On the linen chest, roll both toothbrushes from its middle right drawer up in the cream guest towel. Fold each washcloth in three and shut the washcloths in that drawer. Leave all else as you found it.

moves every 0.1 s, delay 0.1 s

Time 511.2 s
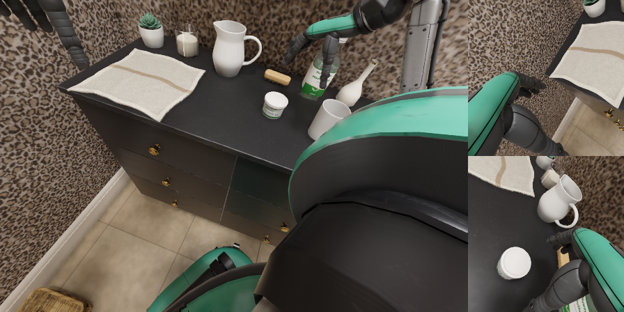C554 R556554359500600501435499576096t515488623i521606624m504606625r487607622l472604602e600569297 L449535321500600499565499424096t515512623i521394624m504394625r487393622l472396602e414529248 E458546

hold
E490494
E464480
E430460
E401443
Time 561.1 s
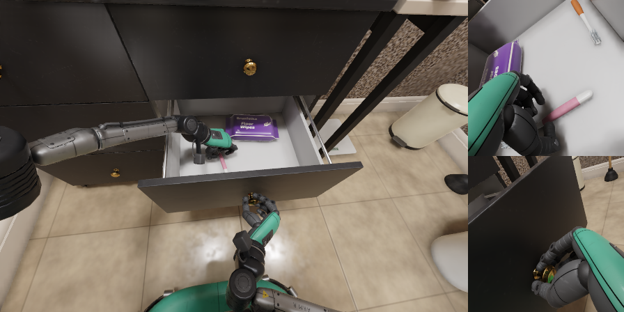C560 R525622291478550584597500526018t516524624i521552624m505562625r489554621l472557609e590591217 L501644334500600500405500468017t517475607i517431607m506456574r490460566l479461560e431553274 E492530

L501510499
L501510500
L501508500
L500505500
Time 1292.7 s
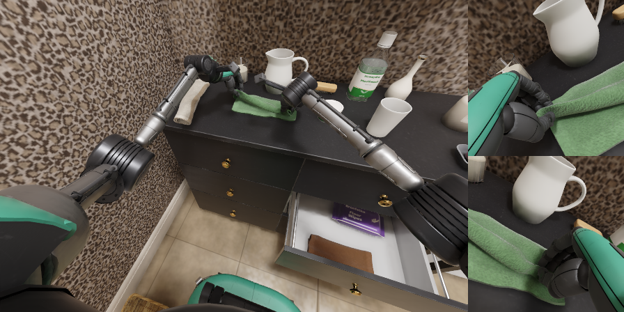C551 R541596386492596527543478588000t516545620i520560625m504559623r488558621l472560609e574564275 L503595409527596511457522413002t517456621i521438625m503440624r487444622l472443609e442570308 E518542

R501500501499500501500i499484494l500498500
Rt501519491m500495498l500498500
R500500501500500500500t501519490i499483494m500494498r500498500l500498500
hold
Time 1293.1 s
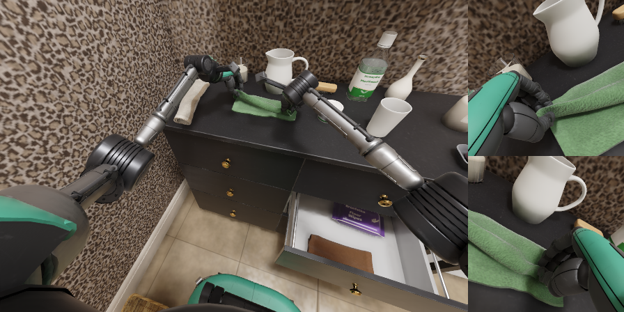C551 R541596386491596527543480588000t517545621i520560625m504558624r488556621l472558609e574564275 L503595409527596511457522413002t517456621i521438625m503440624r487444622l472443609e442570308 E518542

Rt502520490
Ri498482493m500494498r500498500l500499500
Rt502521490
Rl500499500
hold
Rt503521489i500481493m501493497r500499500l500499500
hold
Rt503522489
Rr500499500l500499500
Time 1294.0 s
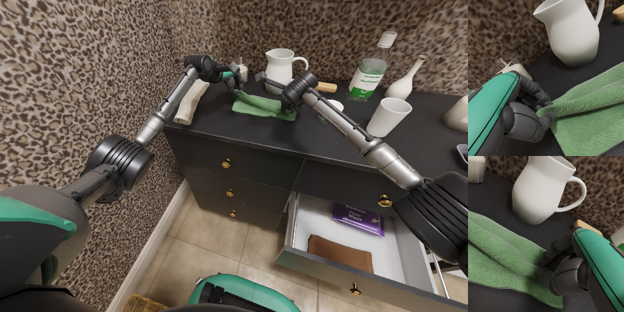C551 R541595387492596527543479588000t517545622i521559626m504557624r488553622l472555609e574564275 L503595409527596511457522413002t517456621i521438625m503440624r487444622l472443609e442570308 E518542

R500499500 L500498500499500500500
R500495500499500501500r500498500 L499494499498500501500
R500488500497500501500i498481492m500492497 L498488497496499502500
R499482499496499501500 L497482495495499503500
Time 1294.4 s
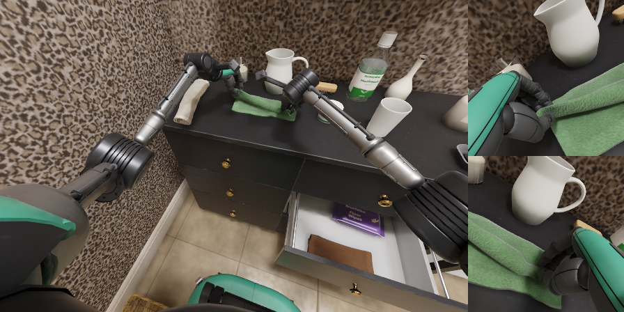C551 R541594386491596526543480588000t517545622i521559626m504557624r488552622l472554609e574563275 L502594408526596509457520412002t517456621i521438625m503440624r487444622l472443609e442570309 E518542

R498476498496499502500 L497477492494498503500i499517494
R498473496496498503500t503523488i501480492l500499500 L496474489494498502500
R498470495495498503500 L496472488495498501500
R498471493495498503500 L496473486495498501500i499517494
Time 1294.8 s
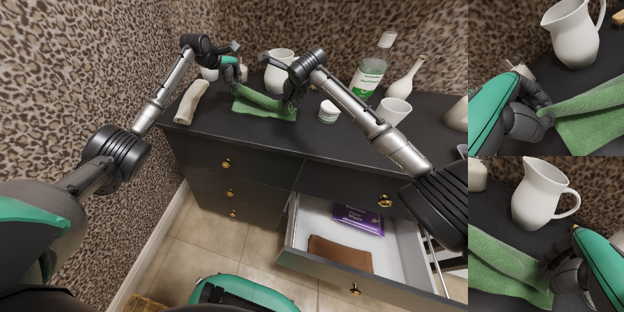C551 R540585385487597520542487590000t516547622i521556625m504556625r488551622l472553609e574559277 L501584404522597502459512410002t517456621i521439625m503440624r487444622l472443609e442566311 E518542

R497471491496498502500t502519490 L495473485495497502500m501508497r500501500
R498472489496497502500e506487503 L495474485495497502500l500501500e493490504
R498472488495497503500 L495475484495498501500t502479490
R497473488495498503500 L495476483495498501500i499517494
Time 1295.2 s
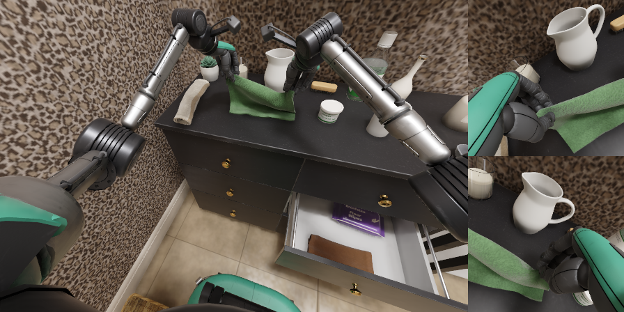C551 R539573381484598513539494592000t516550620i522555625m504556625r488551622l472553609e575554278 L499573398520598497462505408002t517457621i521439625m504441625r487445622l472443609e439563312 E518542

R496474487496498502500 L495476482495498501500
R495476486496498502500 L495477482496499501500
R496476485496498502500 L494478481497499501500t502478489i499518493m500508497
R495477484497498501500 L494479480497499501500r500501500
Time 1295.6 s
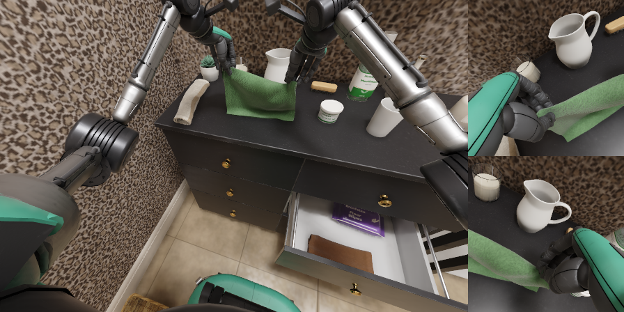C551 R538562375480598507536501593000t516550620i522555625m504556625r488551622l472553609e577550279 L497564390519598492464499407002t517457622i521439626m504441625r487445622l472444609e437560313 E518542

R495478482497498501500 L494479479497499501500
R494478481497499501500 L494480478497499501500l500501500
R494479480497499501500e507489500 L493481477497498501500
R494480479497499501500e512483499 L492482477497498501500
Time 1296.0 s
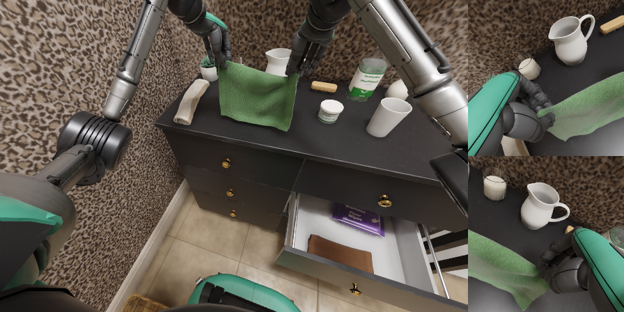C551 R535553367479598503534505594000t516550620i522555625m504556625r488551622l472553609e578548279 L494556382518598489466495406002t516457622i520439625m503441625r487446622l472444609e434559313 E518542

R494482480496499501500e514480498 L493483478497499501500
R494484481497498501500e512482498 L494485479497499501500e493494501
R495487484497498501500e510486497 L495488483497499501500e490492500
R497490487498499501500e508489497 L496491487e490491500
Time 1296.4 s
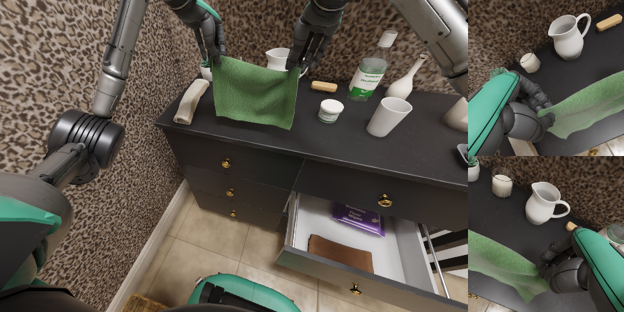C551 R533546359478597499532508594000t516550620i522555625m504556625r488551622l472553609e583541278 L491549372517597486469491405002t516457622i520439625m503441625r487446622l472444609e431558313 E518542

R498494492e505493498 L498495492e493494500
L499498496499500500500
hold
R500500500
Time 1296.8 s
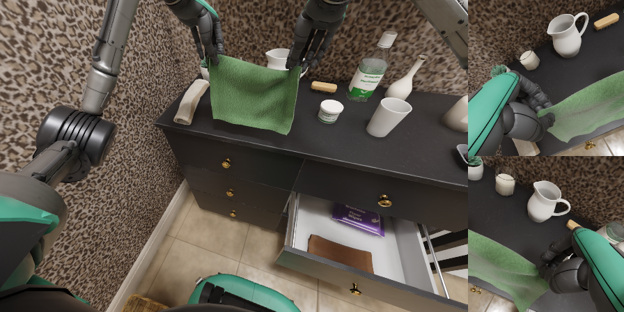C551 R532545356477597497531510594000t516550620i522555625m504556625r488551622l472553609e585538278 L490547370517597484469490405002t516457622i520439625m503441625r487446622l472444609e428555313 E518542

hold
hold
hold
hold
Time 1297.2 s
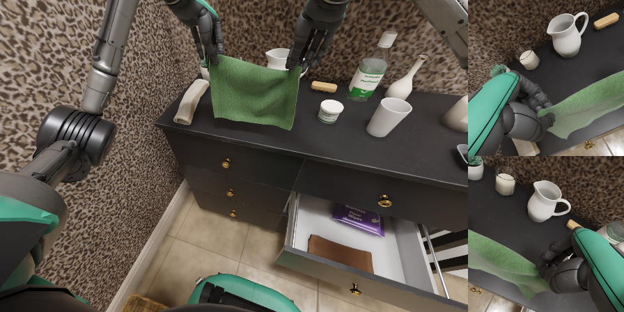C551 R532545356477597497531510594000t516550620i522555625m504556625r488551622l472553609e585538278 L490547370517597484469490406002t516457622i520439625m503441625r487446622l472444609e428555313 E518542

hold
hold
hold
hold
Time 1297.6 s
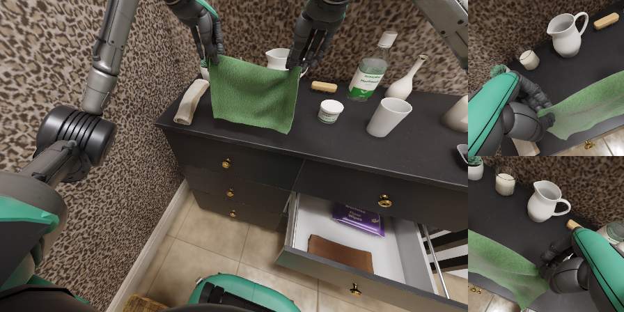C551 R532545356477597497531510594000t516550620i522555625m504556625r488551622l472553609e585538278 L490547370517597484469490406002t516457622i520439625m503441625r487446622l472444609e428555313 E518542

hold
hold
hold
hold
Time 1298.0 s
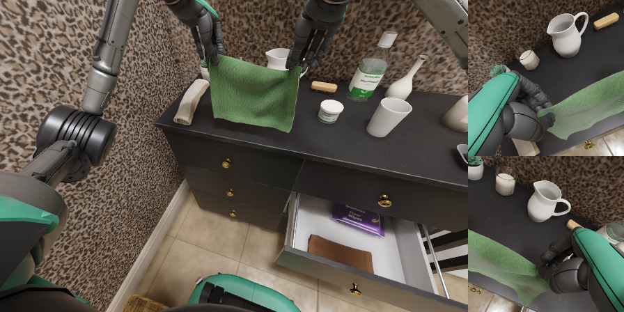C551 R532545356477597497531510594000t516550620i522555625m504556625r488551622l472553609e585538278 L490547370517597484469490406002t516457622i520439625m503441625r487446622l472444609e428555313 E518542

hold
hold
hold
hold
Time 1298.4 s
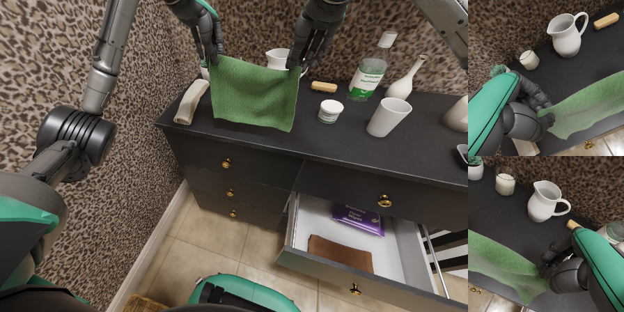C551 R532545356477597497531510594000t516550620i522555625m504556625r488551622l472553609e585538278 L490547370517597484469490406002t516457622i520439625m503441625r487446622l472444609e428555313 E518542

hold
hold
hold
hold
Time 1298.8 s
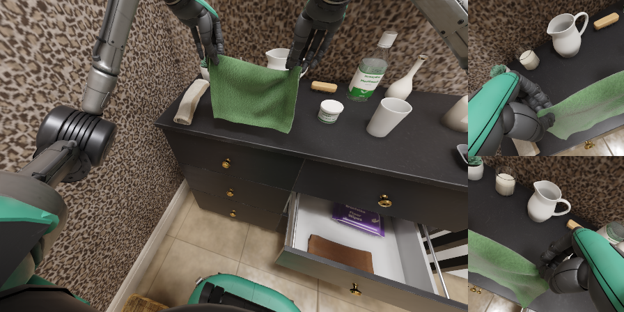C551 R532545356477597497531510594000t516550620i522555625m504556625r488551622l472553609e585538278 L490547370517597484469490406002t516457622i520439625m503441625r487446622l472444609e428555313 E518542

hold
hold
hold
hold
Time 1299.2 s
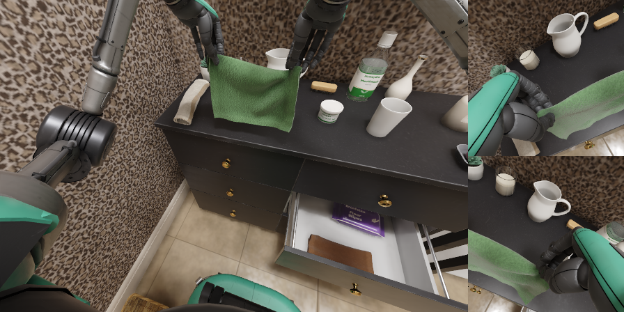C551 R532545356477597497531510594000t516550620i522555625m504556625r488551622l472553609e585538278 L490547370517597484469490406002t516457622i520439625m503441625r487446622l472444609e428555313 E518542

B500498500
B500491500
B499480500
B499469500
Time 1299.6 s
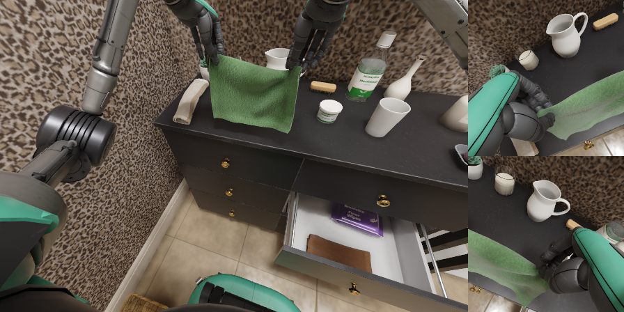C551 R532545356478597497531510594000t516550620i522555625m504556625r488551622l472553609e586538277 L490548370517597484469490406002t516457622i520439625m503441625r487446622l472444609e429555312 E518542

R505499498500500501500 L505498498 B498460499
B498452499
B497445499
B498439500
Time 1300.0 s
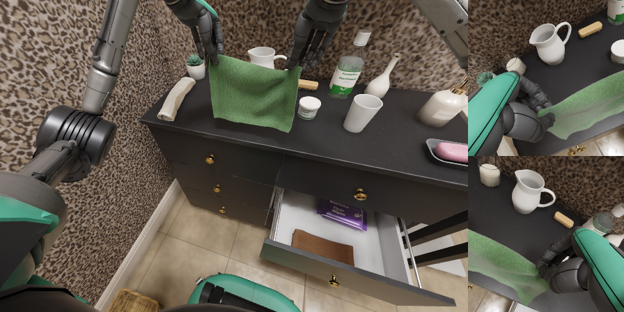C551 R532545356477597497531511594000t516550620i522555625m504556625r488551622l472553609e583538279 L490547370517597484469490406002t516457622i520439625m503441625r487446622l472444609e426555313 E518542

B497436499
B497435499
B497436499
B498438500
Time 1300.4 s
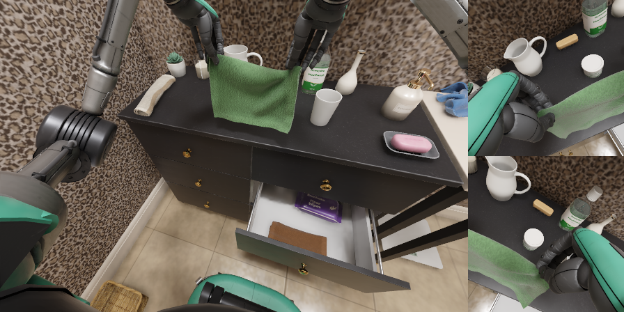C551 R532545356477597497531511594000t516550620i522555625m504556625r488551622l472553609e582538279 L490547370517597484469490406002t516457622i520439625m503441625r487446622l472444609e425555314 E518542

B498443499
B498449499
B498457499
B499466500
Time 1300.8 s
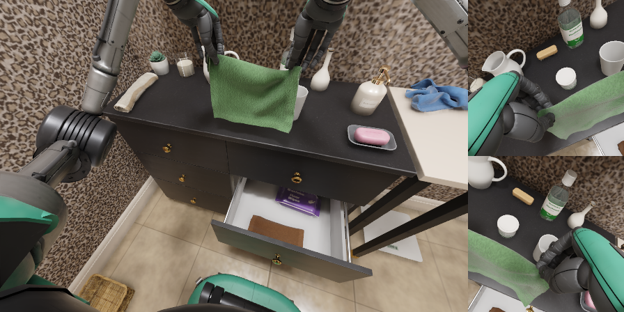C551 R532545356476597497531511594000t516550620i522555625m504556625r488551622l472553609e582538279 L490547370516597484469490406002t516457622i520439625m503441625r487446622l472444609e425555314 E518542

B499477500
B499488500
hold
hold
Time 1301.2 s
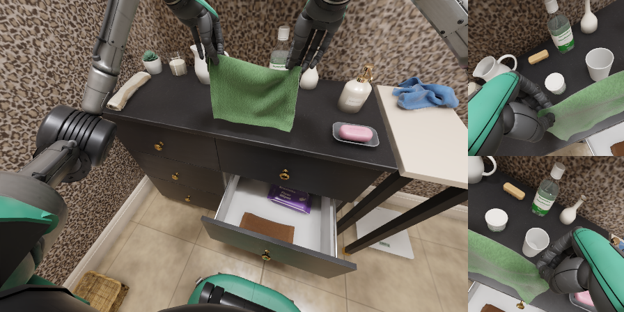C550 R532545356476597497531511594000t516550621i522555625m504556625r488551622l472553609e584538278 L490547370516597484469490406002t516457622i520439625m503441625r487446622l472444609e427555313 E518542

hold
hold
hold
hold
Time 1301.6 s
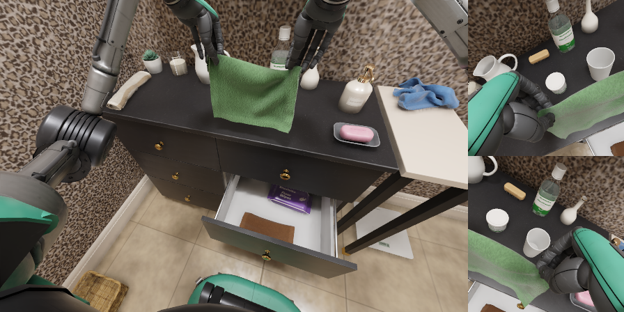C551 R532545356477597497531511594000t516550620i522555625m504556625r488551622l472553609e585538278 L490547370517597484469490406002t516457622i520439625m503441625r487446622l472444609e428555313 E518542

hold
hold
E494509
E480530
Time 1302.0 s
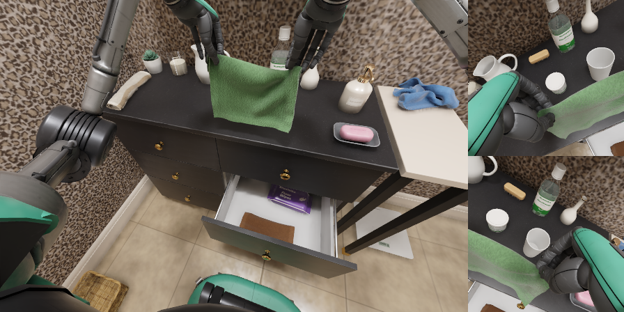C551 R532545356477597497531510594000t516550620i522555625m504556625r488551622l472553609e585538278 L490547370517597484469490406002t516457622i520439625m503441625r487446622l472444609e428555312 E518542

E463556
E453571
E458563
hold
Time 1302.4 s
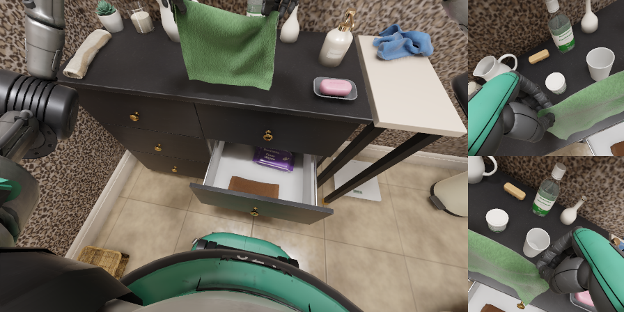C563 R514541362477597494518510598000t516550620i522555625m504556625r488551622l472553609e578534292 L471544370519597486482490402002t516457622i520439625m503441625r487446622l472444609e418552305 E510554

hold
hold
hold
hold
hold
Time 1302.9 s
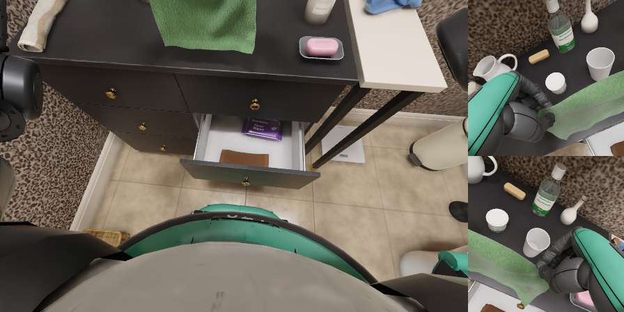C569 R506540364478597492511510599000t516550620i522555625m504556625r488551622l472553609e574533299 L462543369520597488489490401002t516457622i520439625m503441625r487446622l472444609e413551301 E506560

hold
R502500494 L503500494e494498497
R505500487 L505500487e487496494
R508500479501500500500 L509500480501500500500e482494491
R511502473 L512501474e483498490
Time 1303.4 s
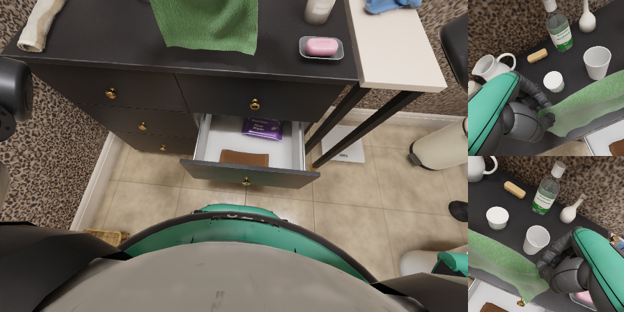C569 R507540361478597493511510599000t516550620i522555625m504556625r488551622l472553609e576534298 L463543366520597488489490401002t516457622i520439625m503441625r487446622l472444609e411550299 E506560

R513503469501499500500 L515503469501500500500e486501490
R515506467 L516506468501500500500e485500489
R516507469500499499500 L516507470501500499500e487500490
R516508472500499499500e525506487 L516508472501500499500
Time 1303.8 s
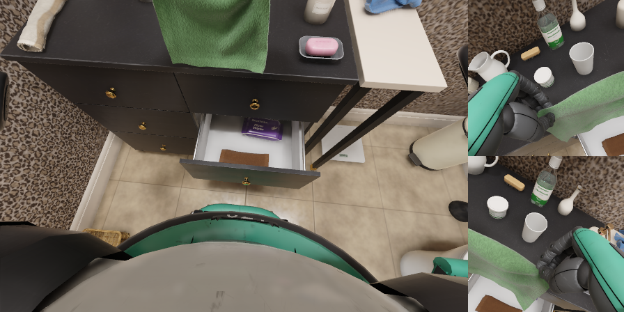C569 R513542349478597495511508599000t516550620i522555625m504556625r488551622l472553609e585539294 L469545354519598490489492401002t516457622i520439625m503441625r487446622l472444609e404549295 E506560

R515511476e527500486 L516511475501500500500
R516515478500500500500e526503484 L516514479501500500500
R517520480501500500500 L517521481
R517525481 L517525482501500500500
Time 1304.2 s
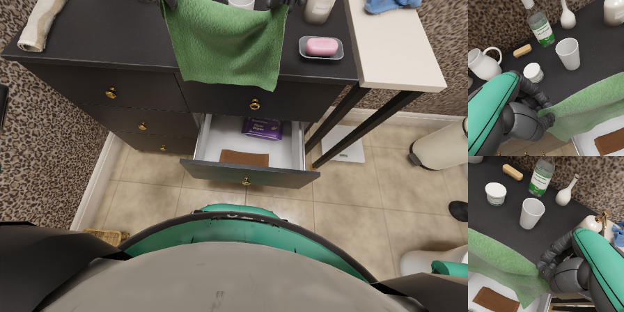C569 R520547339479598496511506599000t516550620i522555625m504556625r488551622l472553609e595541289 L476550344520598492489494401002t516457622i520439625m503441625r487446622l472444609e402552293 E506560

R516531482 L517530483
R515534484500500500500 L516533485501500500500
R514536487501500500500 L515535488
R512537490 L512536490501500499500
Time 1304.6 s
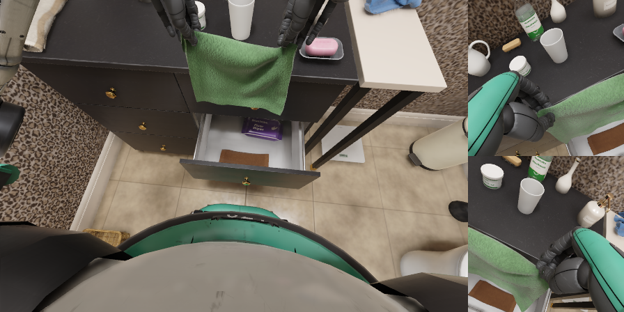C569 R526560332479598498511505599000t516550620i522555625m504556625r488551622l472553609e605548279 L483563337520598493489495401002t516457622i520439625m503441625r487446622l472444609e401557289 E506560

R509536493 L509536493
R506534496 L507535496
R505533498 L505534499
R505534499 L504534500e501515488
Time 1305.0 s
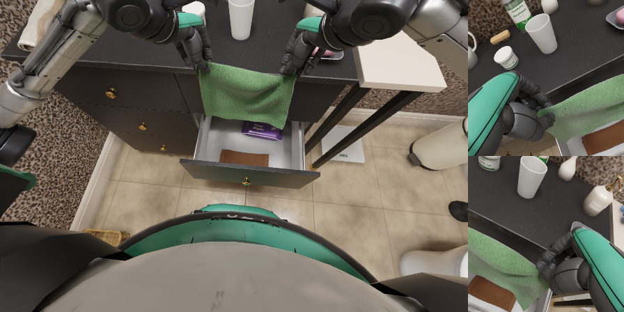C569 R530575330479598498511504599000t516550620i522555625m504556625r488551622l472553609e611554270 L487578334521598494489496401002t516457622i520439625m503441625r487446622l472444609e401563284 E506560

R505534499499500500500 L504534500499500501500
R504535498 L504535500
R504535499 L504535500
R503536499 L503536500
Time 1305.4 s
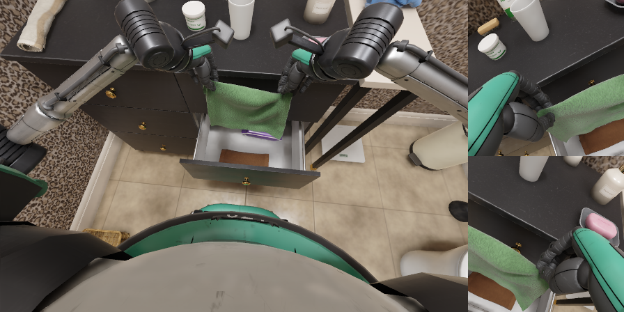C569 R531589330479598497511505599000t516550620i522555625m504556625r488551622l472553609e612558264 L488593334520598493489495401002t516457622i520439625m503441625r487446622l472444609e401569280 E506560

R503536499499500500500 L503535500
R503536498 L502536500499500500500
R503536499 L502537499
R502537499500500500500 L501537500
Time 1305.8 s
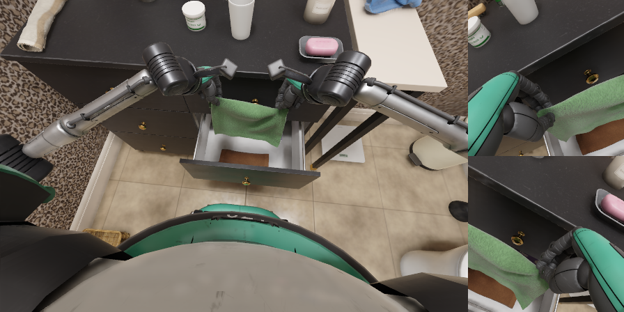C569 R533605330479598496511506599000t516550620i522555625m504556625r488551622l472553609e613562260 L489608334520598492489494401002t516457622i520439625m503441625r487446622l472444609e401573275 E506560

R501534499 L501534500
R500529499 L501530500500500500500e501505495
R500522499500500500500 L500523499
R501516500 L499515500
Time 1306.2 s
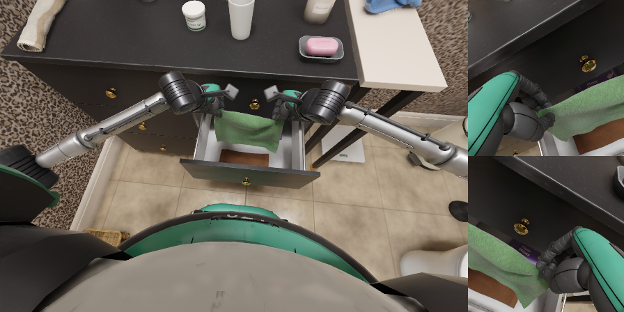C569 R533618330479598496511507599000t516550620i522555625m504556625r488551622l472553609e612567257 L490622334520598491489493401002t516457622i520439625m503441625r487446622l472444609e402576272 E506560

R501508499 L500508500
R500502500
hold
hold
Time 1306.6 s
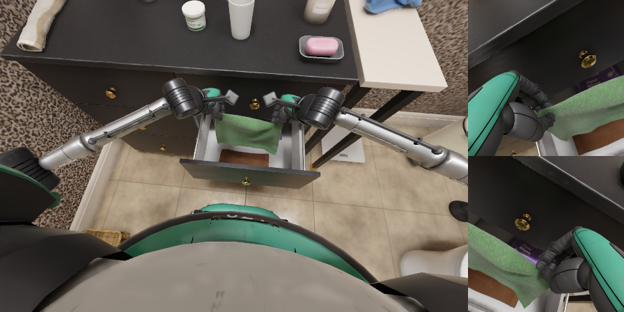C569 R533621330479598495511507599000t516550620i522555625m504556625r488551622l472553609e611568256 L490625334520598491489493401002t516457622i520439625m503441625r487446622l472444609e403577271 E506560

hold
hold
hold
R501499500 L500499500
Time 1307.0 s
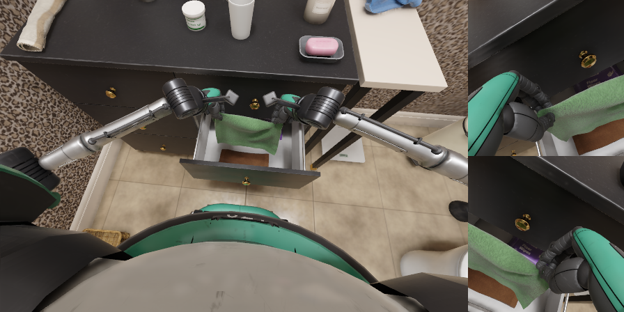C569 R533621330479598496511507599000t516550620i522555625m504556625r488551622l472553609e611568256 L490625334520598491489493401002t516457622i520439625m503441625r487446622l472444609e403577271 E506560

hold
hold
R500500500
hold
R500502500 L500502500e503505498
